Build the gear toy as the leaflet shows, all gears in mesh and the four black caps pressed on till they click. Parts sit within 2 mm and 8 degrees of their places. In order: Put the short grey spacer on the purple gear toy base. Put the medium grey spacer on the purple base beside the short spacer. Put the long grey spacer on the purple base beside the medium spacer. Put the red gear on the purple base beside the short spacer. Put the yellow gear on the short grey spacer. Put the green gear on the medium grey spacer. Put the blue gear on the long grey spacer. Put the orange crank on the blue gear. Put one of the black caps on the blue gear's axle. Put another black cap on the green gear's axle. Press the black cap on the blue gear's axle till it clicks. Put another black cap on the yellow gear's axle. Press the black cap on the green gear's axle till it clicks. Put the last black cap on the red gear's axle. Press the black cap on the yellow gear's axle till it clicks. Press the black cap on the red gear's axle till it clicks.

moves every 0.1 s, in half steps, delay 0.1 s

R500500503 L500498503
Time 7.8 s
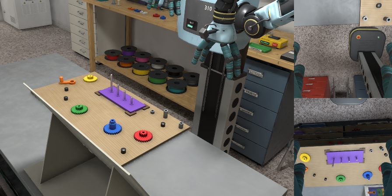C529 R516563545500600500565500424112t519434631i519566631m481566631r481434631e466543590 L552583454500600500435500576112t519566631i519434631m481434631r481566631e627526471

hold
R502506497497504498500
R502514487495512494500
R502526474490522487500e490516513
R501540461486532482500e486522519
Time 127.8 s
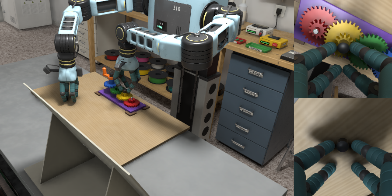C529 R428644506500600500495500600020t518482631i519519631m481519631r481483631e427574581 L483632510500600500407500538018t519517631i519483631m481490631r481508631e538573457

Rt500504500i500496500m500494500r500505500 Lt500501500r500509500
Rt500504500i500496500r500505500
Rt500502500i500498500m500494499r500505500 Lr500502500
Rt500499500i500501500m500494500r500505500
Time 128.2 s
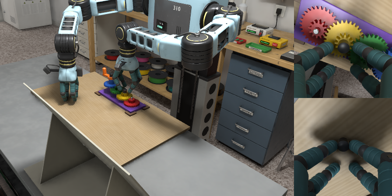C529 R428644506500600500495500600013t518486631i519515631m481516631r481488631e427574581 L483632510500600500407500538024t519520631i519480631m481481631r481519631e538573457

Rm500494500r500505500 L502496501
Rm500495500r500505500 L502492501
Rm500495500r500504500 L502484501
Rm500494500 L502476501
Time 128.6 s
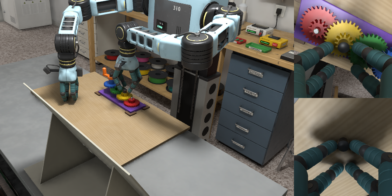C529 R428644506500600500495500600015t518485631i519516631m481510631r481494631e427574581 L483631510500600500407500538024t519520631i519480631m481480631r481520631e538573457

L507476498t500495500i500505500m500505500r500495500
Rt500504499i500494499m500495498r500505498 L514482496
Rt500505498i500492497m500493496r500508496 L518490494t500495500i500505500m500505500r500495500
Ri500493498 L517498496t500495500i500505500m500505500r500495500
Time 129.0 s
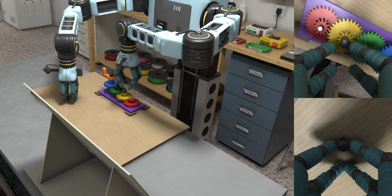C529 R428644506500600500495500600013t518486631i519515631m481508631r481495631e427574581 L484628510500600500407500538016t519515631i519483631m481484631r481516631e539571456

Rt500504499r500507497 L513504497t500498499i500503499m500503499r500497499
L506510499t500496499i500507498m500507498r500493498
L502514501t500499499i500502499m500502499r500498499
L499518502t500496499i500505498m500505498r500495498
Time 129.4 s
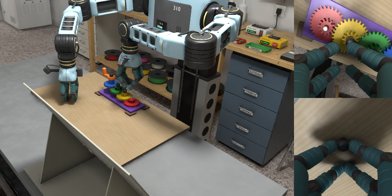C529 R428644506500600500495500600012t518486631i519515631m481508631r481496631e427574581 L486629509500600500407500538006t519511630i519489630m481490630r481510630e540571455

L496516502t500502501i500498501m500498501r500502501
L499514502t500500501i500502500m500502500r500498500
Li500503499m500503499r500497499
Lt500501501i500504499r500496499
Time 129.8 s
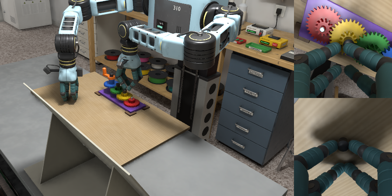C529 R428644506500600500495500600012t518486631i519514631m481508631r481496631e427574581 L485630509499600499408500538001t519508629i519490630m481491630r481509630e540572456

Lt500504502i500498501m500497501r500503501
Lt500505503m500496502
hold
L504506498t500506503i500498501r500502501
L505496497t500507504
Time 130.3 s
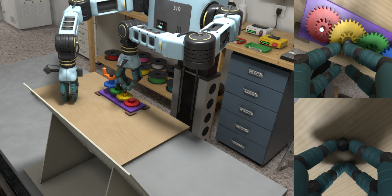C529 R428644506500600500495500600012t518486631i519514631m481508631r481496631e427574581 L485630509499600499408500538002t519507629i519489631m481489631r481511631e539572456

L501490498t500519503i500490500m500490500r500510500
L495490503t500520503
L488494505t500518501
L488502508t500501500i500497500r500503500
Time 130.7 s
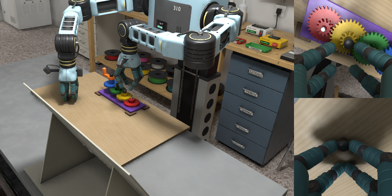C529 R428644506500600500495500600012t518486631i519515631m481508631r481496631e427574581 L485629509500600500407500538028t518525632i519481631m481481631r481519631e539572456

L493512505t500494499m500499500
L497520503
L500522500t500496499
L501518498
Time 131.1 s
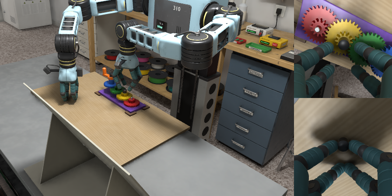C529 R428644506500600500495500600012t518486631i519515631m481508631r481496631e427574581 L483631510500600500407501538026t518522631i519480631m481480631r481520631e538572457

hold
hold
L502502501
Lt500495500i500504500m500505500r500496500
hold
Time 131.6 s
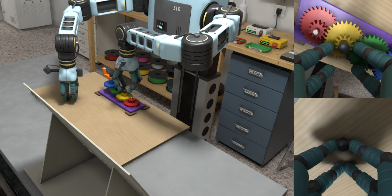C529 R428644506500600500495500600012t518486631i519515631m481508631r481496631e427574581 L483632510500600500407500538025t518521631i519480631m481480631r481520631e538573457

Lt500495500i500504500m500505500r500496500
Lt500495500i500504500m500505500r500496500
Lt500495500i500504500m500505500r500496500
Lt500501500i500504500m500505500r500496500
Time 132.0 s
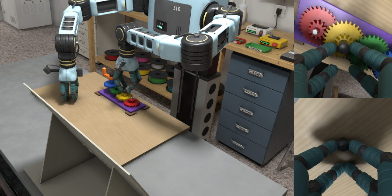C529 R428644506500600500495500600012t518486631i519515631m481508631r481496631e427574581 L483633510500600500407500538015t518515631i519484631m481485631r481516631e538573457

Rm500494498 Li500499500m500505500r500496500
L502496501m500505500r500496500
L502492501i500499500m500505500r500496500
L500488503m500505500r500496500
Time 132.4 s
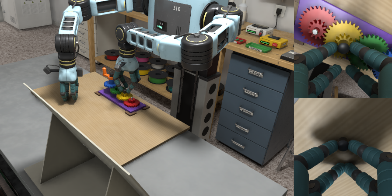C529 R428644506500600500495500600011t518487631i519514631m481508631r481496631e427574581 L483632510500600500407500538016t518516631i519485631m481491631r481511631e538573457

L500486503r500496500
Lr500496500
Lt500498499i500502499m500502499r500499499
Li500503499r500499499
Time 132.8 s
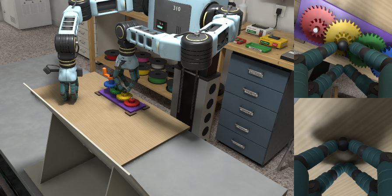C529 R428644506500600500495500600011t518487631i519514631m481508631r481496631e427574581 L483631510500600500407500538016t518516631i519484631m481494632r481508631e538573457

Lt500495500i500505500m500502500r500496500
hold
Lt500496501i500504501
L502498501t500505500i500496500m500490499r500509499
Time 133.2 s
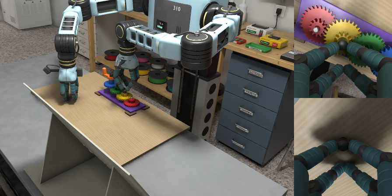C529 R428644506500600500495500600011t518487631i519514631m481508631r481496631e427574581 L483630510500600500407500538009t518512631i519487631m481494632r481507632e538572457

R503498503 L502492501t500511500i500490500m500486499r500514499
R503494503500502500500 L504484501t500504500i500496499m500493499r500506499
R510482500500506500500 L508472496t500510500i500488500m500487500r500513500
R520470498500510500500 L516460490t500519500i500480500m500478500r500522500
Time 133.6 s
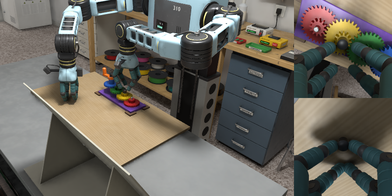C529 R428644506500600500495500600012t518486631i519514631m481508631r481496631e427574581 L483630510500600500407500538021t518519631i519482631m481484631r481516631e538572457

R538462495500514500500 L530452476t500523500i500477500m500475500r500525500
R556458492500516500500e502478488 L545448462m500482499
R578460487500518500500 L561446444
R598462485500518500500 L576448433
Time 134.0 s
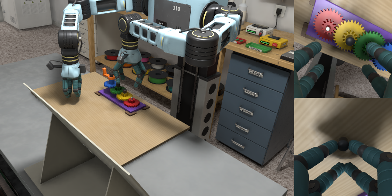C529 R432639505500600500502500600012t518486631i519514631m481508631r481496631e427572581 L486623507500600500407500538063t518540632i519461632m481461632r481539632e542569454

R616464484500518500500 L586452423
R629462485501518498500 L591458414
R632462484501518498500 L594462411
R633462483501518498500 L596468411
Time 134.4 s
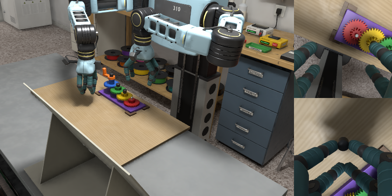C529 R449633503500600500512500599012t518486631i519514631m481508631r481496631e429569576 L498615495499600500407499538069t518543631i519458631m481457631r481542631e559566448

R633466483500518500500 L599472411
R633472483500518500500 L603478409
R633482483500518500500 L605486410
R629492485500518497500 L601492412
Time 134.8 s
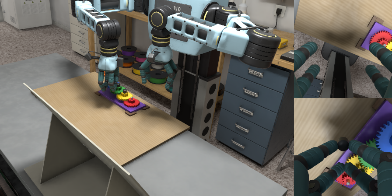C529 R470627499499600500522500598012t518486631i519514631m481508631r481496631e433568566 L514610481499600500408499538069t518543631i519458631m481457631r481542631e582565447

R615506486500518497500 L589500423
R594518489500518497500 L576504436
R565526494498516499500 L555510455
R538526498498516499500 L537514471
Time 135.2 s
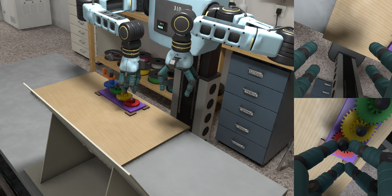C529 R489627496500600500531500595012t518486631i519514631m481508631r481496631e441568556 L528610468499600500407499538069t518543631i519458631m481457631r481542631e603565453

R517518501 L520510485
L509506495
R502504504
hold
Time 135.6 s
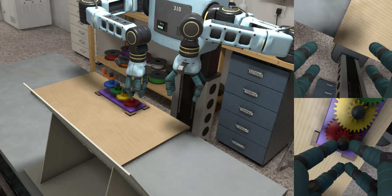C529 R493631496500600500538500593012t518486631i519514631m481508631r481496631e443570553 L533612464500600500407500538069t518543631i519458631m481457631r481542631e608565456

hold
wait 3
R499500504 L498498506
R498500506
hold
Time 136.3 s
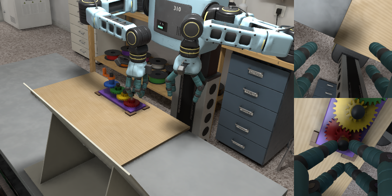C529 R494631496500600500538500592012t518486631i519514631m481508631r481496631e443570553 L533612464500600500407500538069t518543631i519458631m481457631r481542631e608565456

hold
hold
hold
R499502502
R497504500
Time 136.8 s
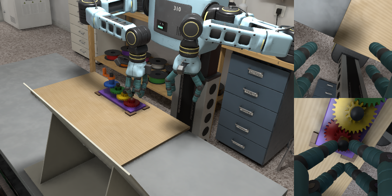C529 R493631496500600500538500592012t518486631i519514631m481508631r481496631e443570554 L533612464500600500407500538069t518543631i519458631m481457631r481542631e608565456

hold
R500502500
hold
hold
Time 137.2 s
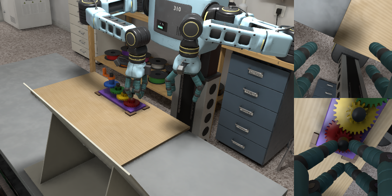C529 R493632496500600500538500592012t518486631i519514631m481508631r481496631e443571554 L533612464500600500407500538069t518543631i519458631m481457631r481542631e608565456

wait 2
R500502503
R502504504
R500506503
R500508503
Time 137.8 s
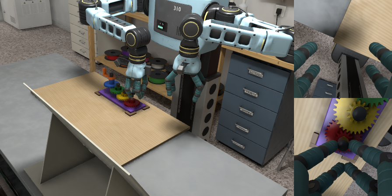C529 R493632496500600500538500592012t518486631i519514631m481508631r481496631e443571554 L533612464500600500407500538069t518543631i519458631m481457631r481542631e608565456

R499510502
R499510502
R500510503
R500508503t500503499i500495498m500495498r500505498
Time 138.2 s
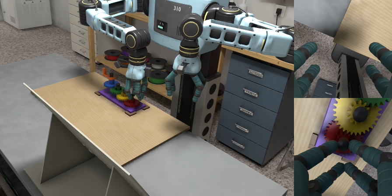C529 R493634496500600500538500592012t518486631i519514631m481508631r481496631e443571554 L533612464500600500407500538069t518543631i519458631m481457631r481542631e608565456

R500506503t500501499i500498499m500498499r500502499
Rt500499500i500501500m500501500r500499500
Rt500497500i500503500m500503500r500497500
Rt500495500i500505500m500505500r500495500
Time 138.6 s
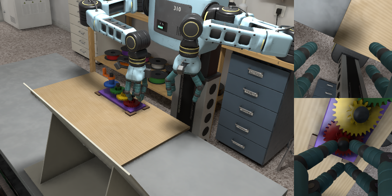C529 R493635496500600500538500592013t518486631i519515631m481509631r481495631e443572554 L533612464500600500407500538069t518543631i519458631m481457631r481542631e608565456

Rt500492500i500507500m500510500r500486500
Rt500497500i500503500
hold
Ri500499500
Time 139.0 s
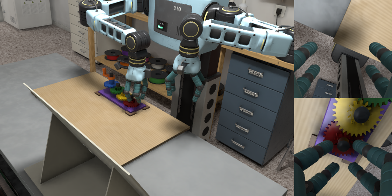C529 R493635496500600500538500592025t518479631i519521631m481518631r481483631e443572554 L533612464500600500407500538069t518543631i519458631m481457631r481542631e608565456

R500494503
R500490503
R500480503
R499476504t500504500i500495500m500495500r500505500
